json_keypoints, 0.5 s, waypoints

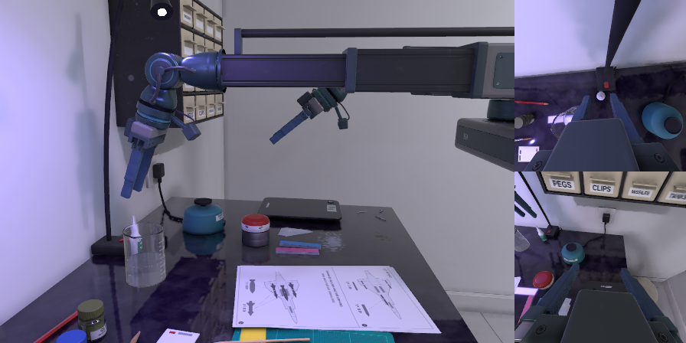R 654 -94 216, 77 0 -64, 0 -100 0, 80. L 909 211 145, 35 -2 -94, -1 -100 2, 38. Camera 559 912 339, 14 -97 -21, -99 -15 1
{"right": {"points": [562.3, -94.0, 292.9, 654.3, -43.7, 215.9, 654.3, -143.7, 215.6]}, "left": {"points": [867.2, 213.3, 257.5, 908.9, 182.6, 145.5, 909.2, 240.1, 144.6]}}

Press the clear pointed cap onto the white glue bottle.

{"right": {"points": [562.1, -94.1, 293.0, 654.1, -43.8, 216.1, 654.1, -143.8, 215.8]}, "left": {"points": [844.9, 213.4, 257.3, 886.6, 163.8, 145.6, 887.1, 259.1, 144.1]}}
